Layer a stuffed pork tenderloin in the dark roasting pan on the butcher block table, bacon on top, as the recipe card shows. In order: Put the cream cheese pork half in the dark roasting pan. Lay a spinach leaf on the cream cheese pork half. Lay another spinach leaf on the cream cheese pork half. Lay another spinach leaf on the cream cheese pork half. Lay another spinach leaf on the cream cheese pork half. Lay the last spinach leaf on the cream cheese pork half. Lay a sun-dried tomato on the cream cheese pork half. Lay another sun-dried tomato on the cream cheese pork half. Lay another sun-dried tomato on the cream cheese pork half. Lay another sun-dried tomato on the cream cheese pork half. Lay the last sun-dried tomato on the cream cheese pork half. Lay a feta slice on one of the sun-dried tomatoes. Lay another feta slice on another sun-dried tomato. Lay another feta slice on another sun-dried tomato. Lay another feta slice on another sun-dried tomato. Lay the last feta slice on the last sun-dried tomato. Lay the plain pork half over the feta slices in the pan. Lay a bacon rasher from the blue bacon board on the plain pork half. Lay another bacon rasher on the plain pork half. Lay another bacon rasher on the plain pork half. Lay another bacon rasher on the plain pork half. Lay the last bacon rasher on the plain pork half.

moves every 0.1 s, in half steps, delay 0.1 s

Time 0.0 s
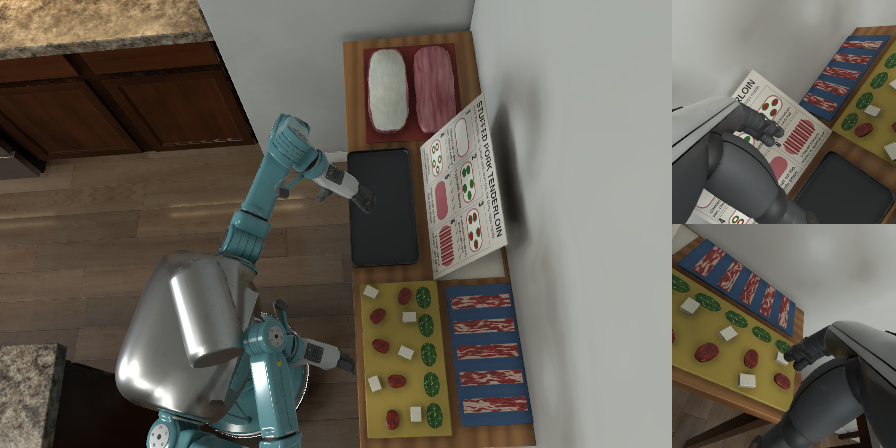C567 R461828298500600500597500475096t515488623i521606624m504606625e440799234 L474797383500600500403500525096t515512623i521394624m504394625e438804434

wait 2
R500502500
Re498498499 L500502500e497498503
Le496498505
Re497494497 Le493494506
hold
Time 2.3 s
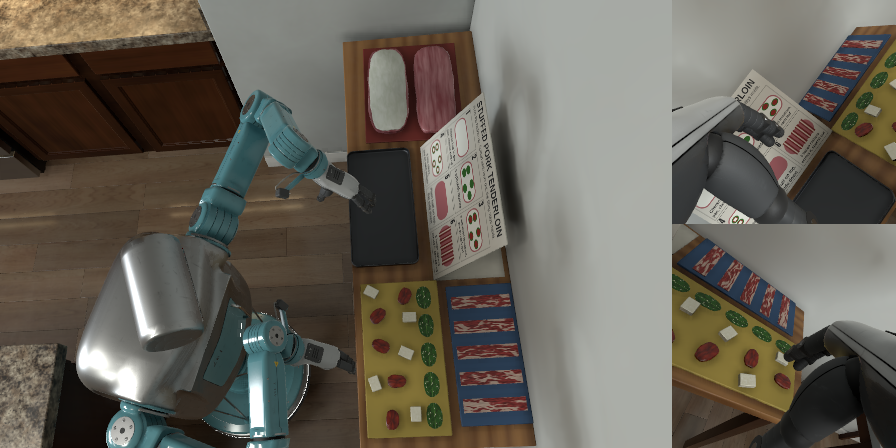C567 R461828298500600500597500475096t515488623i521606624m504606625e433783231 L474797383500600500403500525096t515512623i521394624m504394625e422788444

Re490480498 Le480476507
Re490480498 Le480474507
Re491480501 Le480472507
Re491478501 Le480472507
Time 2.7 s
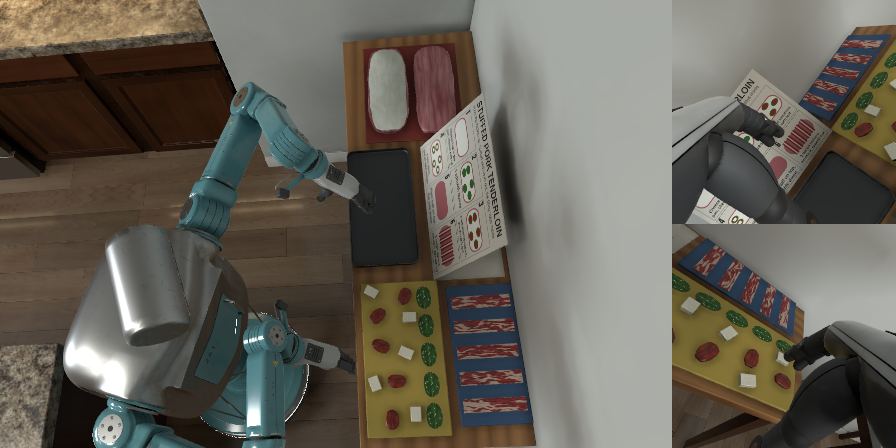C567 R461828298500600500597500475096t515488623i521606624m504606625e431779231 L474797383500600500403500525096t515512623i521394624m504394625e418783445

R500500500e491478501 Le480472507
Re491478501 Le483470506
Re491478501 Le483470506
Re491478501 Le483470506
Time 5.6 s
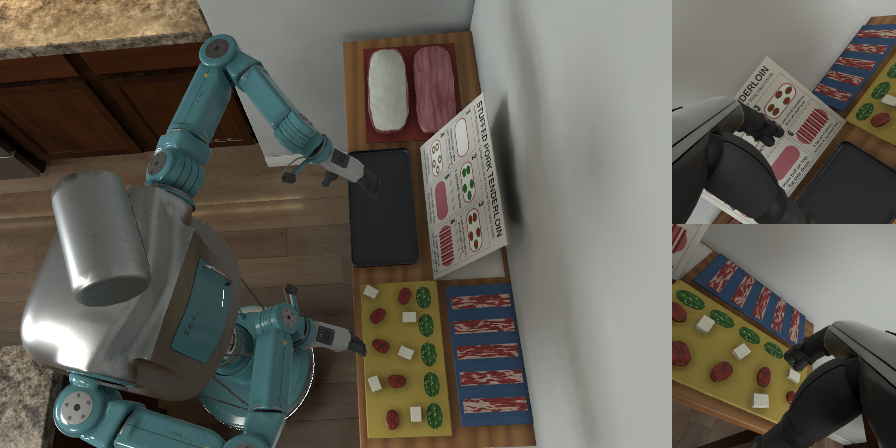C567 R470828313500600500598500480096t515488623i521606624m504606625e441762250 L479797399500600500402500520096t515512623i521394624m504394625e409756464

B525553535
B527557538
B528559539
B528559539
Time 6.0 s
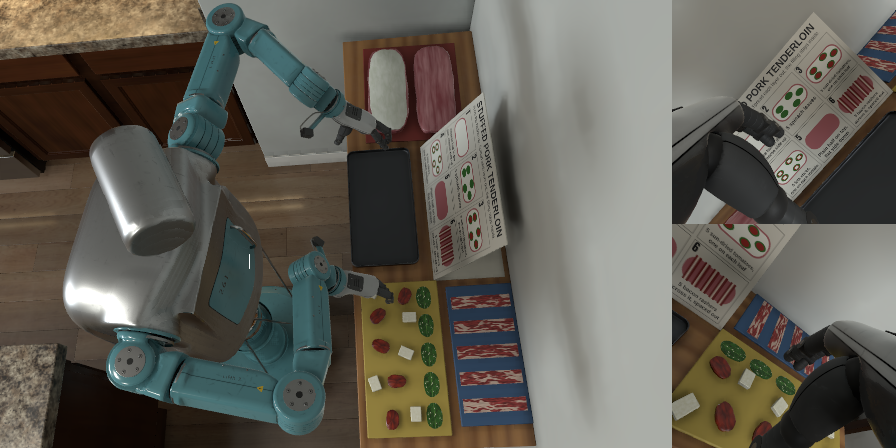C567 R487828346500600500600500491096t515488623i521606624m504606625e465762281 L486797432500600500400500509096t515512623i521394624m504394625e410756489

B528559539
B527557537
B525552535
B522547531
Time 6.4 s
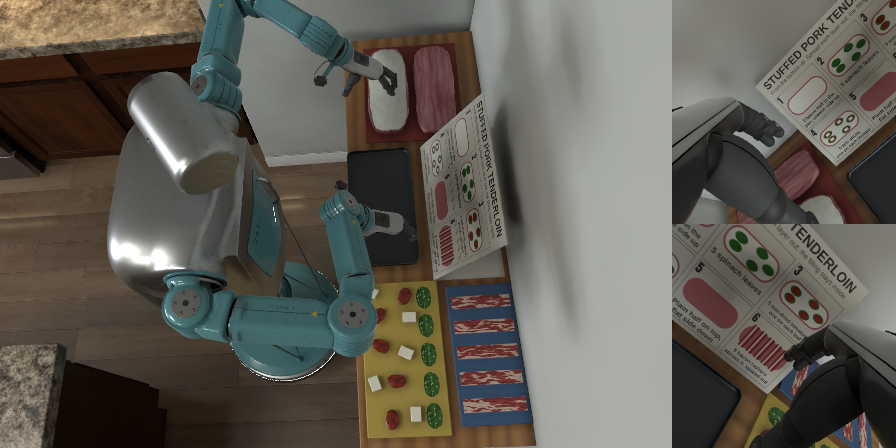C567 R501828383500600500600500502096t515488623i521606624m504606625e486762315 L490797468500600500400500498096t515512623i521394624m504394625e407756515

B519540527
B516533522
B512524516
B508515510
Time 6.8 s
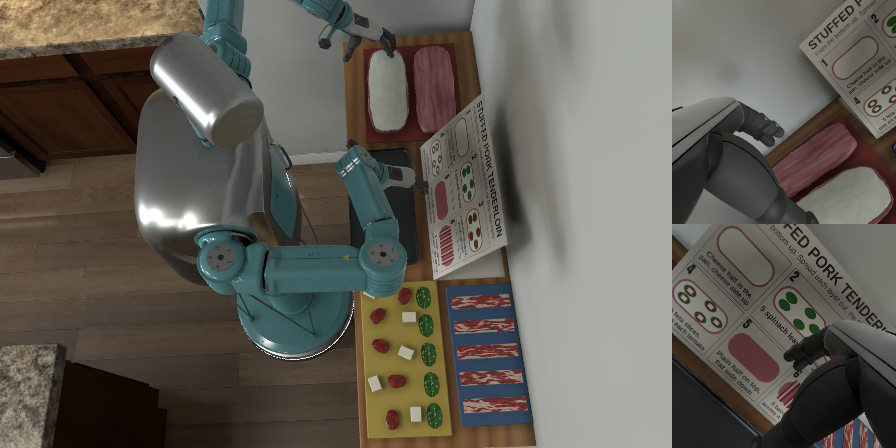C567 R507828406500600500600500510096t515488623i521606624m504606625e496762333 L490797490500600500400500490096t515512623i521394624m504394625e405756529

hold
hold
hold
hold
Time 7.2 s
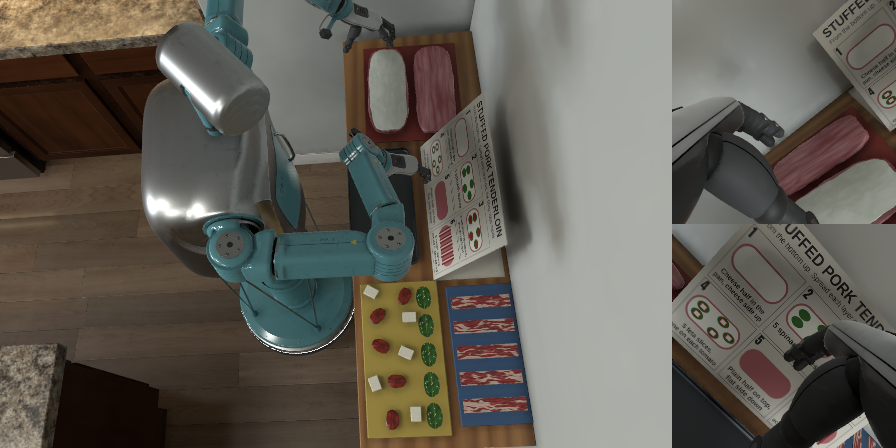C567 R508828411500600500599500511096t515488623i521606624m504606625e498762339 L490797495500600500401500489096t515512623i521394624m504394625e404756532

hold
hold
hold
hold
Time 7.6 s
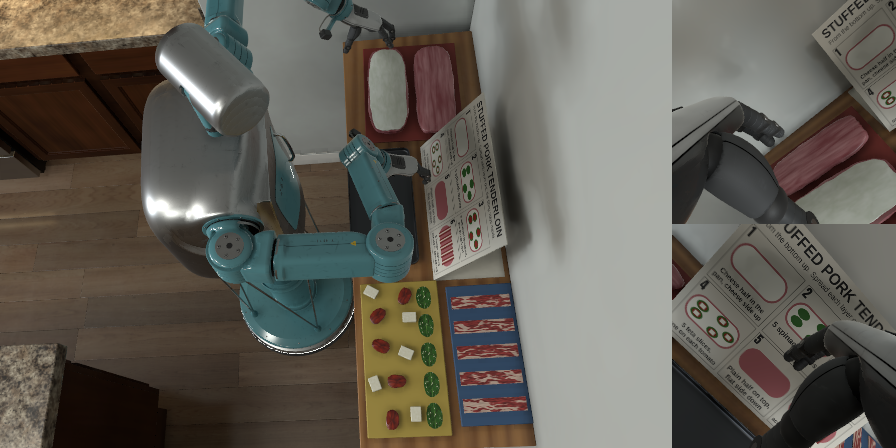C567 R508828411500600500599500511096t515488623i521606624m504606625e498762339 L490797495500600500401500489096t515512623i521394624m504394625e404756532

E492504
E468517
E435534
E404550
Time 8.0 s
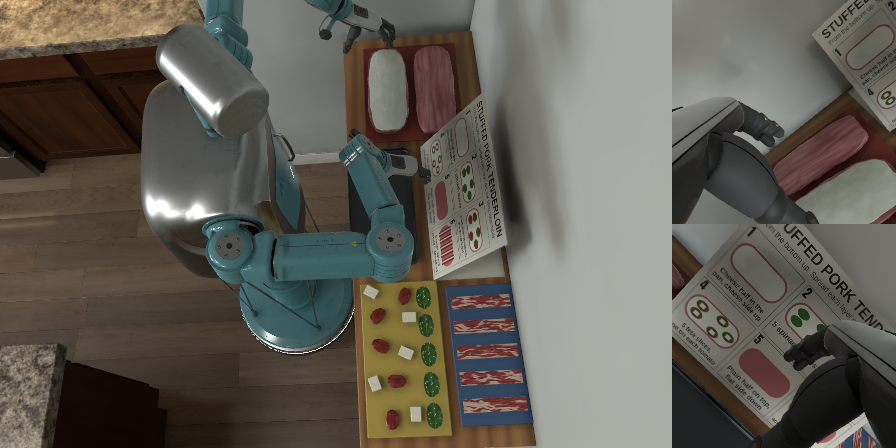C567 R508828412500600500599500511096t515488623i521606624m504606625e498762339 L490797495500600500401500489096t515512623i521394624m504394625e404756532

E386560
E385561
E401552
E433535
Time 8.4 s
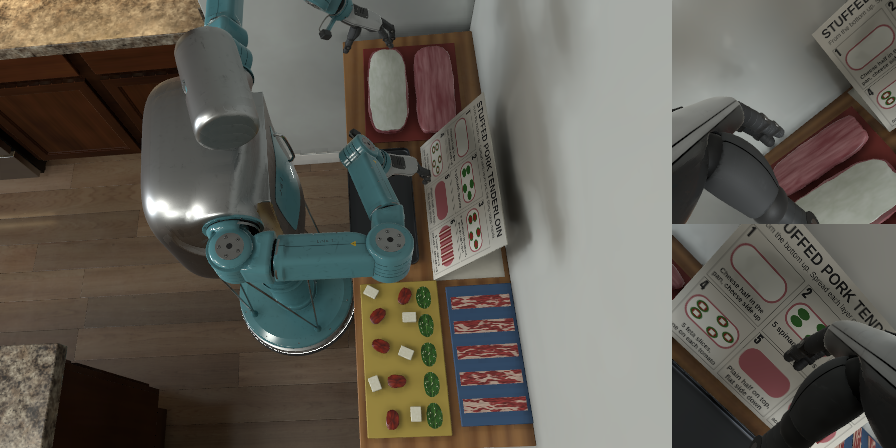C567 R508828411500600500599500511096t515488623i521606624m504606625e498762339 L490797495500600500401500489096t515512623i521394624m504394625e404756532

hold
hold
hold
hold
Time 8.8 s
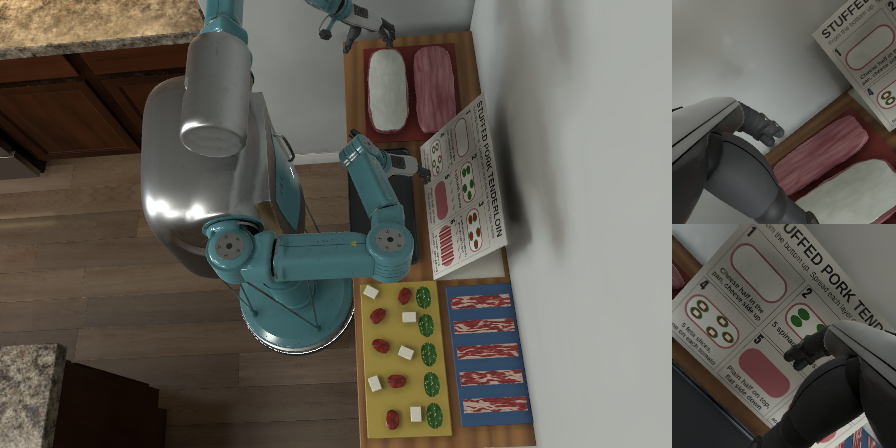C567 R508828411500600500599500511096t515488623i521606624m504606625e498762339 L490797495500600500401500489096t515512623i521394624m504394625e404756532

hold
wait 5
Le500494502
hold
hold
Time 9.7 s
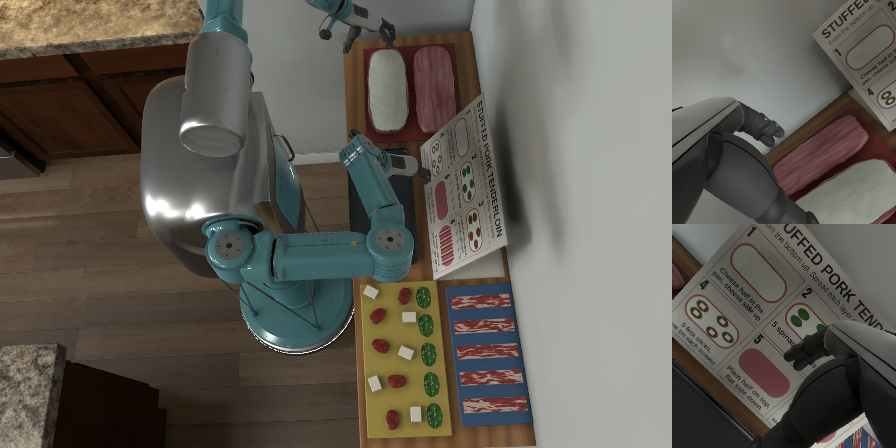C567 R508828411500600500599500511096t515488623i521606624m504606625e498762339 L490797495500600500401500489096t515512623i521394624m504394625e404755532

Le500500502
Le500500502
Le500500502
Le500500502
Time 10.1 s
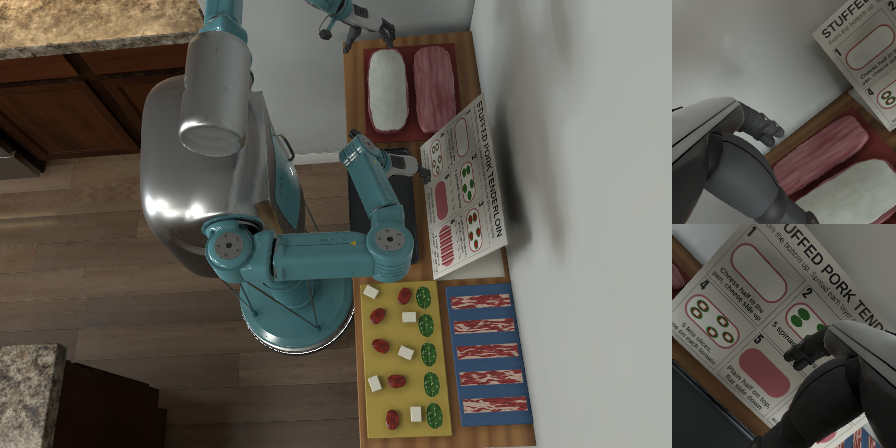C567 R508828411500600500599500511096t515488623i521606624m504606625e498762339 L490797495500600500401500489096t515512623i521394624m504394625e404755532

Le500498502
Le500498502
Le500500502
Le500500502
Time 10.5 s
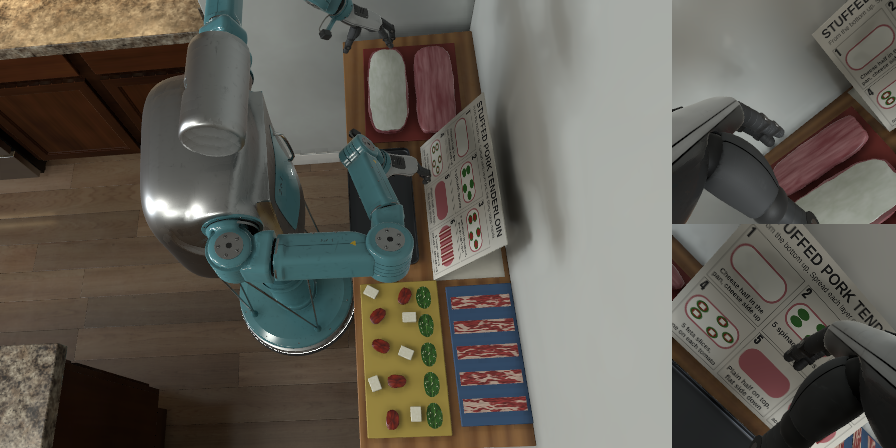C567 R508828411500600500599500511096t515488623i521606624m504606625e498762339 L490797495500600500401500489096t515512623i521394624m504394625e404755532

Le500500502
Le500498502
Le500498502
Le500500502
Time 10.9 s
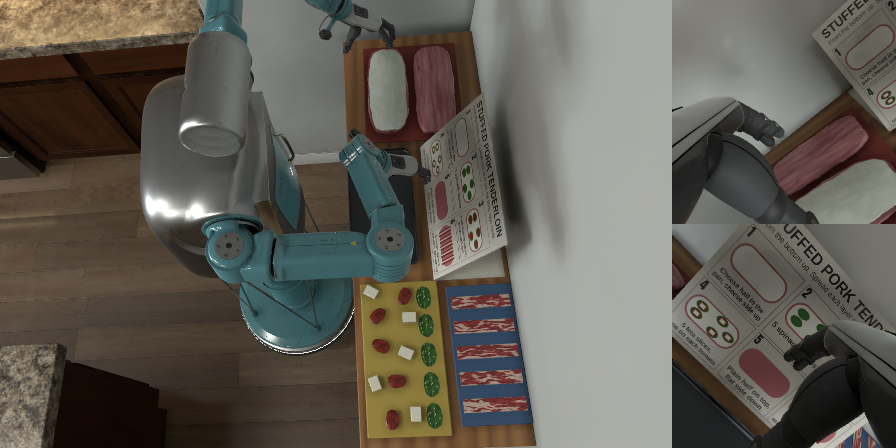C567 R508828411500600500599500511096t515488623i521606624m504606625e498762339 L490797495500600500401500489096t515512623i521394624m504394625e404755532

Le500500502
Le500500502
Le500498502
Le500500502
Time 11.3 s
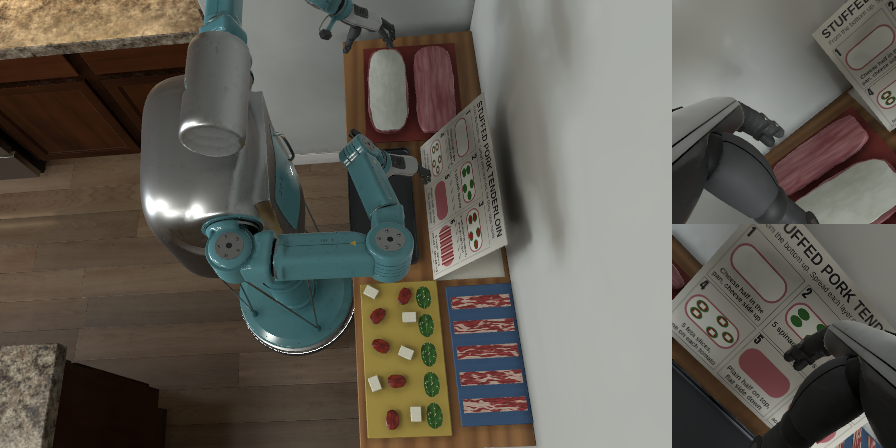C567 R508828411500600500599500511096t515488623i521606624m504606625e498762339 L490797495500600500401500489096t515512623i521394624m504394625e404755532

Le500500502
Le500500502
Le500498502
hold
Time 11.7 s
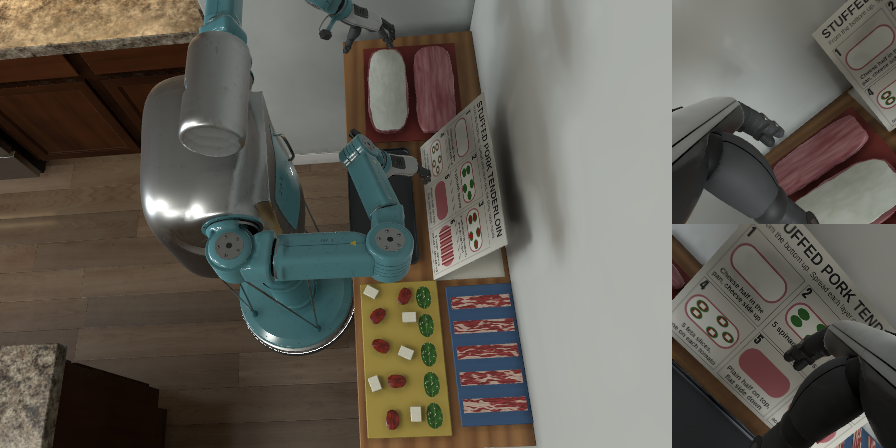C567 R508828411500600500599500511096t515488623i521606624m504606625e498762339 L490797495500600500401500489096t515512623i521394624m504394625e404755532

Re498510500
Re494542490
R500500500e488572484
Re480588486
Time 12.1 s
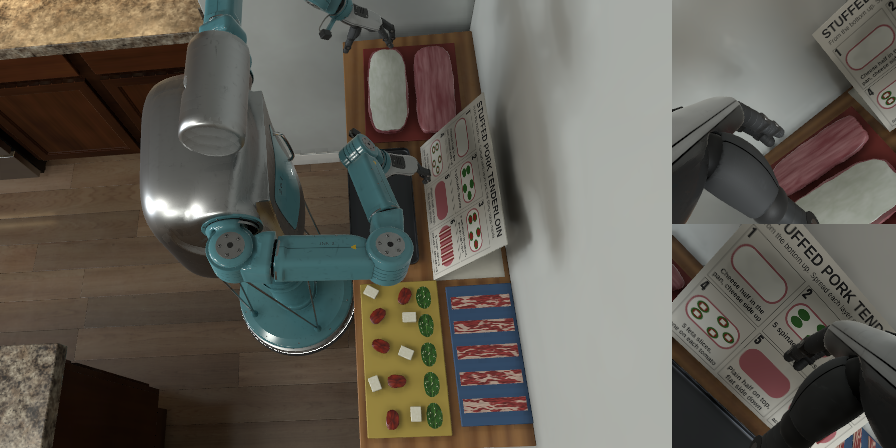C567 R508828412500600500599500511096t515488623i521606624m504606625e497770337 L490797495500600500401500489096t515512623i521394624m504394625e404754532

Re474588490
Re468586496
Re464584501
Re460580507
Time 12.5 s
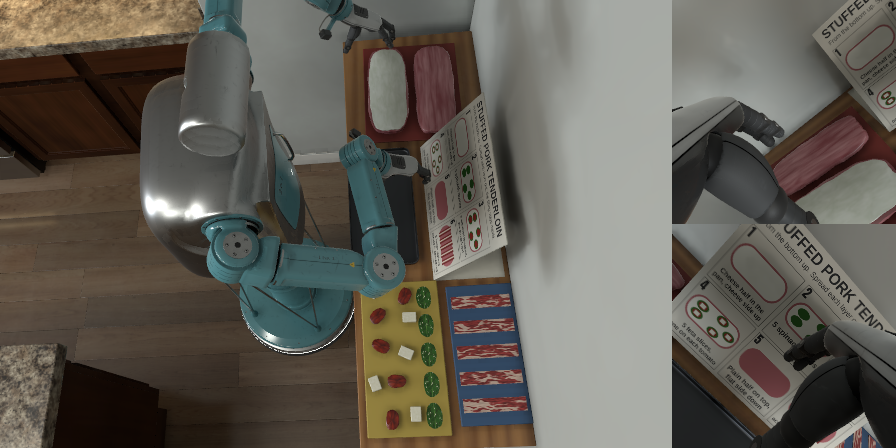C567 R508828411500600500599500511096t515488623i521606624m504606625e490788336 L490797495500600500401500489096t515512623i521394624m504394625e404754532

Re456576511
Re452572517
Re448568521
Re444564527
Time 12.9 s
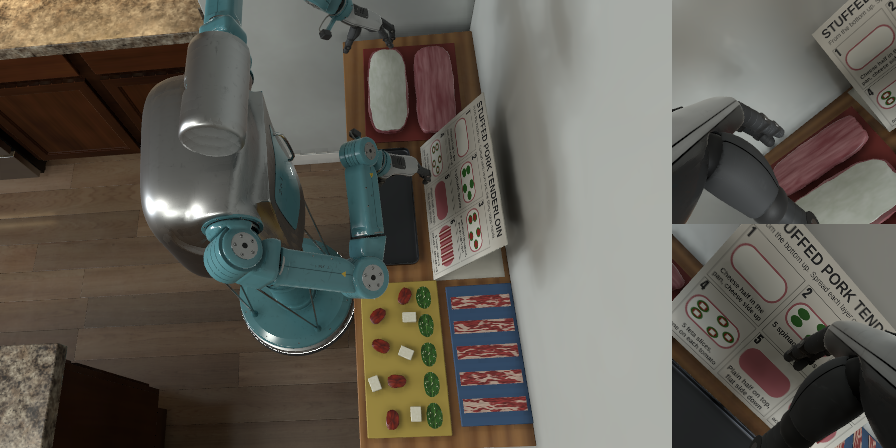C567 R508828411500600500599500511096t515488623i521606624m504606625e483800338 L490797495500600500401500489096t515512623i521394624m504394625e404755532

Re446554529
hold
hold
hold
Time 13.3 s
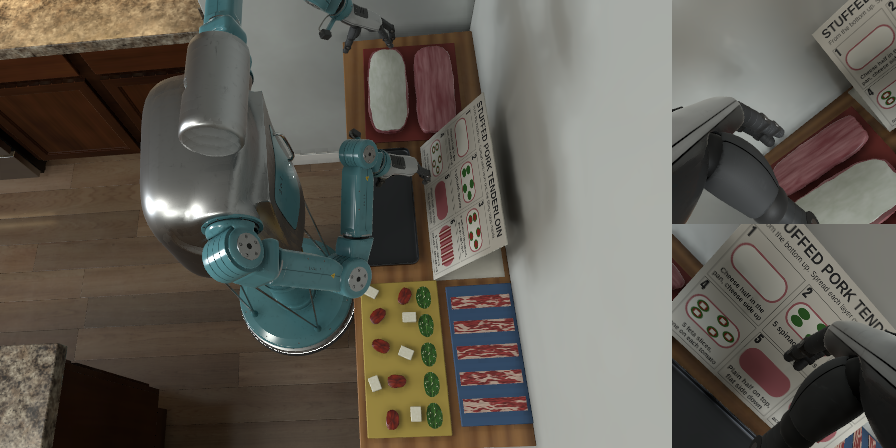C567 R508828411500600500599500511096t515488623i521606624m504606625e473810343 L490797495500600500401500489096t515512623i521394624m504394625e404755532

hold
R500500500 Lt500503499i500496498m500499499
Lt499510495i500488494m500492496
Lt499517490i500479487m500484490
Lt501519486i500478484m500483488
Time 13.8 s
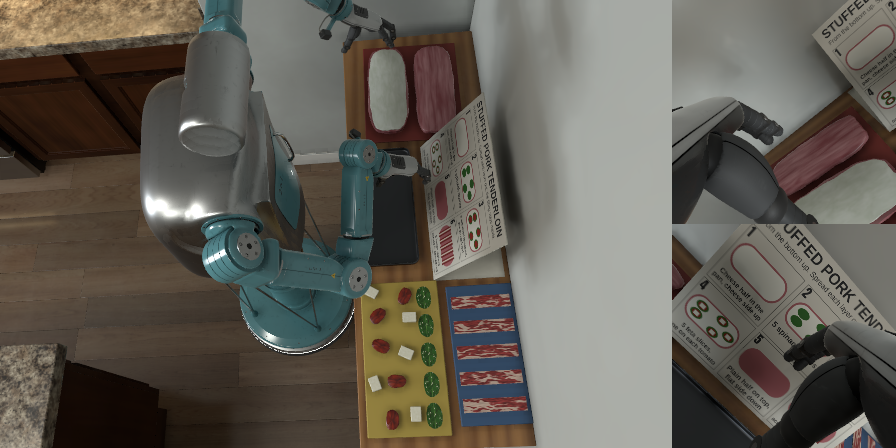C567 R508828411500600500599500511096t515488623i521606624m504606625e473810343 L490797495500600500401500489096t514522618i521386620m504386621e404755532

Lt502514488m500485488
Lt501508493m500490492
Lt498503496
Lt499501498
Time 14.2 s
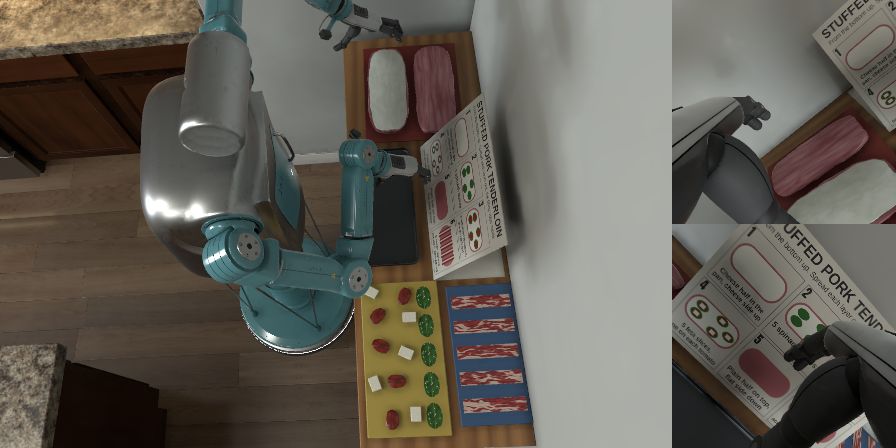C567 R508828411500600500599500511096t515488623i521606624m504606625e474810343 L490797495500600500401500489096t515536607i521370608m504370609e404755532

Lt500501499
Ri499500500m500495500
Ri497500500m500471496
Ri495500500m501447477
Rm502448460
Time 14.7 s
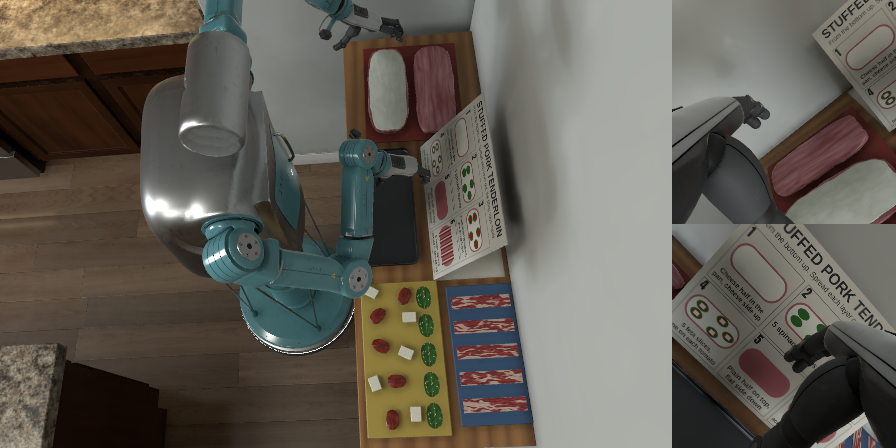C567 R508828411500600500599500511096t515488623i520606624m504596625e474810343 L490797495500600500401500489096t515536606i521370607m504370608e404755532

Ri497500500m502470456
Rm501490472
Rm500499489
Rm500499497
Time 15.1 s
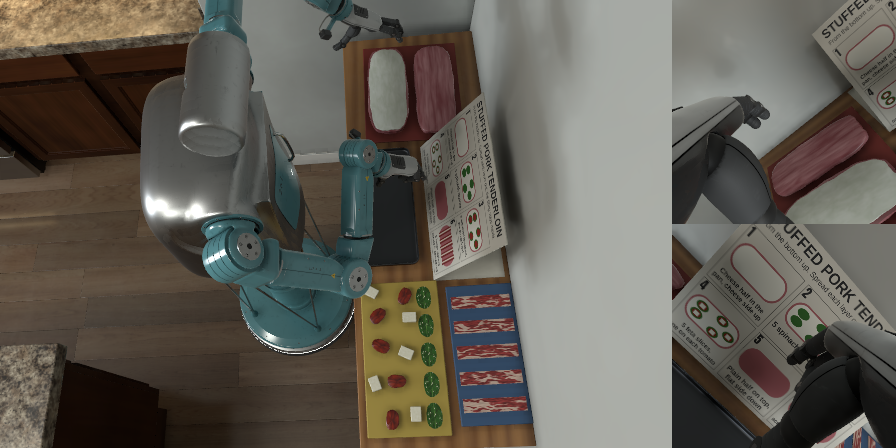C567 R508828411500600500599500511072t515488623i516605624m506544578e474810343 L490797495500600500401500489096t515536606i521370607m504370608e404755532

R500500498t500502501i500494502 L500502500t500498502i500504503m500502502
R504504480500490500500t500507501i500488501 L504518506t500497503i500502502m500501501
R509510458500480500500t500512501i500485501 L510538514500502500500t500493505i500506503m500503501
R513516438500472500500t500513501i500489500 L516558520500504500500t500497503i500503502m500504503
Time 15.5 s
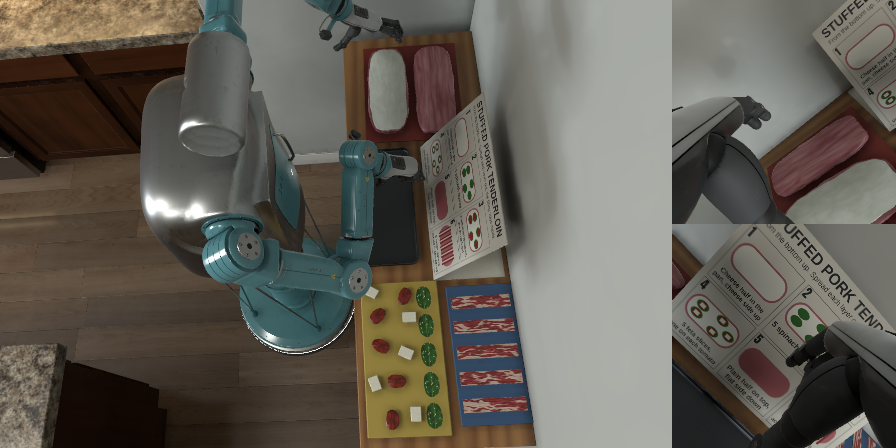C567 R509828410500600500599500514066t515490624i515599626m506543575e474810340 L490798496500600500401500489096t515535608i521373609m504371610e404755532

R515520426500464500500t500510501i500490500 L520576524500504500500t500497502i500504502m500502501
R517520420500462500500i500488500 L524590528500504500500t500502499i500499500m500500501
R517520420500462500500t500503498i500489500 L526598532500506500500t500499501i500500501m500501501
R517520420500460500500t500507499i500489500 L525604534500506500500t500492505i500505503m500504502
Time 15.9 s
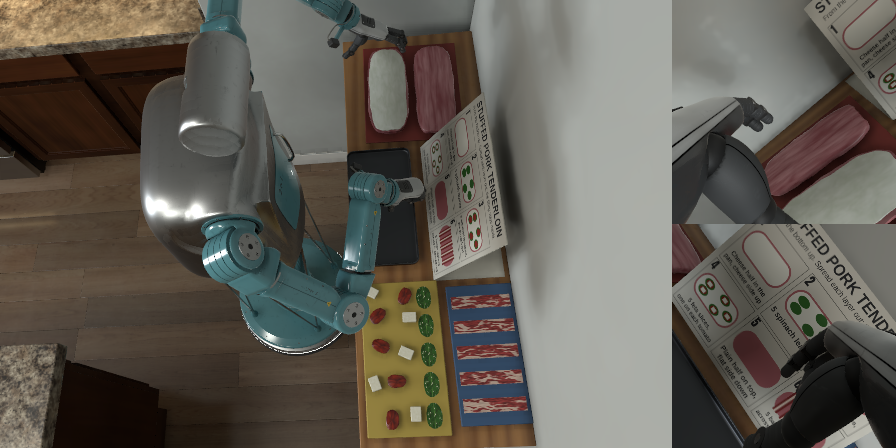C567 R512833393500600500591500541043t515504625i515580626m506543575e470809314 L495816502499600500400499492096t516532610i521376611m504373611e407756533

R517518420500460502500t500509500i500495500 L523604534500506498500t499500500i500501500m500501500
R517518420500462502500t500511500i500494500 L521602534500506498500t500502499i500498499m500499500
R515520422500462500500t500511500i500496500 L521602534m500499500
R515520422500462500500t500510500 L520598528500504500500t500502499e558516493
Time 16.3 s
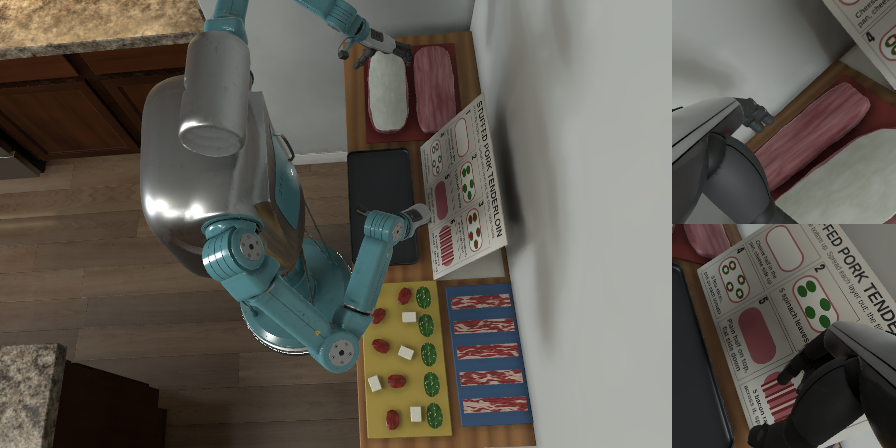C567 R516837376500600499576500565028t515515625i516572626m506543575e464801295 L500838509499600500400499497096t515530612i521376612m504375612e416759532

R517518420500462502500t500501499i500495499m500500499 L516590520e554518491
R517518418500460502500t500509498i501488497m500500498 L512572514e542522491
R515522420502460500500t500503500i499500500m500501500 L504558506e526524492
R515532426502464500500t500505500i500497500m500501500 L502532502e512514496
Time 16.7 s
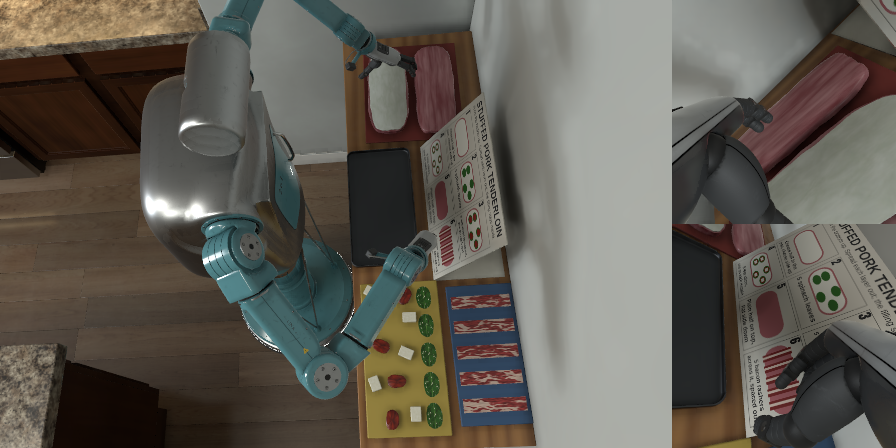C567 R519841359500600499554501584015t516523624i516563624m506543573e460791283 L503856513499600499400499498096t515532611i521375611m504375612e426763530

R515546432500466500500t499498501i499506501m500500501 L500510500e504506498
R511566450500478500500t499500500
R506580470 L500500500
R502576488498498500500
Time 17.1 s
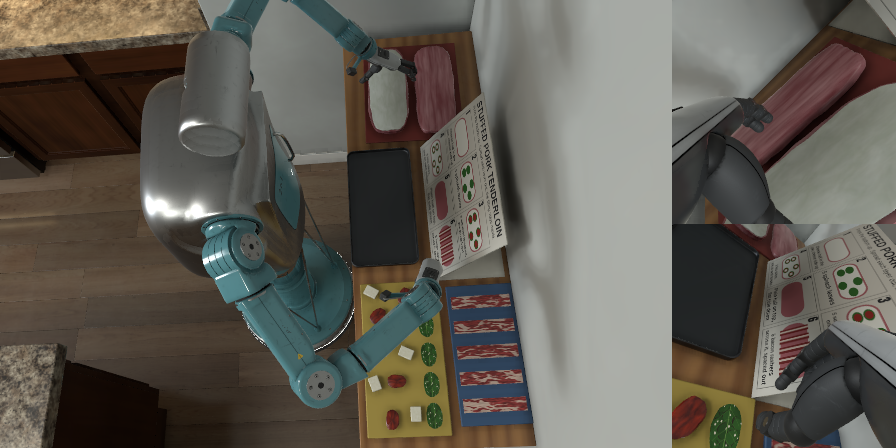C567 R522850347500600500537500593017t515524624i515568625m506544574e459791282 L503859513499600500400499498096t515532611i521375611m504375612e426764530

R500558496
R498534502
hold
R500502500
